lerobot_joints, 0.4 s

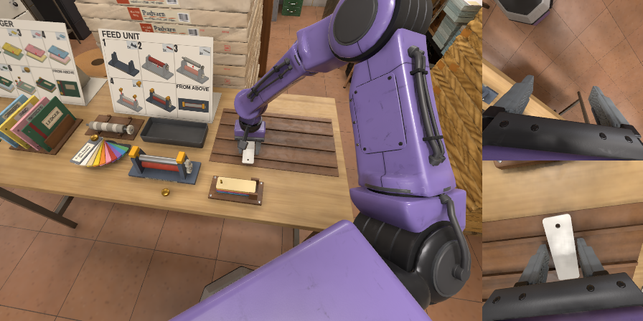R joints 131 17 9 101 -22 -40 64, 501 -262 20, 0 0 -100, 53 85 0, 49. L joints 170 -10 -36 119 36 -70 -24, 371 416 253, 0 0 -100, 0 100 0, 94. Torso joints 717. Base. Head -27 56. Camera 113 -32 617, 50 -25 -83, -45 -89 0
{"right_j1.pos": 131.0, "right_j2.pos": 16.5, "right_j3.pos": 9.4, "right_j4.pos": 101.1, "right_j5.pos": -22.3, "right_j6.pos": -40.5, "right_j7.pos": 63.7, "right_grip.pos": 52, "left_j1.pos": 169.6, "left_j2.pos": -9.8, "left_j3.pos": -36.2, "left_j4.pos": 118.9, "left_j5.pos": 35.6, "left_j6.pos": -69.8, "left_j7.pos": -24.2, "left_grip.pos": 100, "t1.pos": 717.0, "forward.pos": 0.0, "left.pos": 0.0, "turn_left.pos": 0.0, "pan.pos": -27.0, "tilt.pos": 56.1}

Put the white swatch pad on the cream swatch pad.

{"right_j1.pos": 131.0, "right_j2.pos": 16.5, "right_j3.pos": 9.4, "right_j4.pos": 101.1, "right_j5.pos": -22.3, "right_j6.pos": -40.4, "right_j7.pos": 63.7, "right_grip.pos": 42, "left_j1.pos": 169.6, "left_j2.pos": -9.8, "left_j3.pos": -36.2, "left_j4.pos": 118.9, "left_j5.pos": 35.6, "left_j6.pos": -69.8, "left_j7.pos": -24.2, "left_grip.pos": 100, "t1.pos": 717.0, "forward.pos": 0.1, "left.pos": 0.0, "turn_left.pos": 0.0, "pan.pos": -27.0, "tilt.pos": 56.1}
